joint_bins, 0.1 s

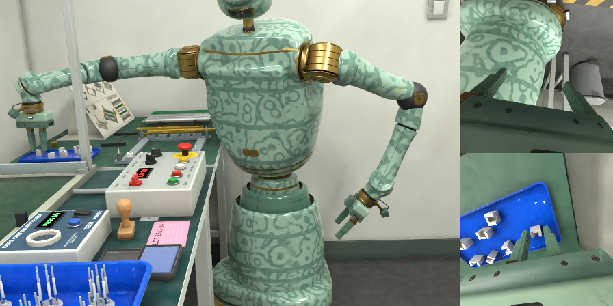R joints 99 73 -87 64 122 -102 -1, 521 -609 792, 0 0 -100, 39 -92 0, 28. L joints -48 43 -19 96 141 -21 30, 28 258 485, 23 -59 -78, 93 37 -1, 110. Torso joints 167. Base. Camera 1510 812 1165, -81 -53 -25, -54 84 -4

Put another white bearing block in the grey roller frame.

128 128 128 129 128 128 128 65 128 128 128 128 128 128 128 255 128 128 128 128
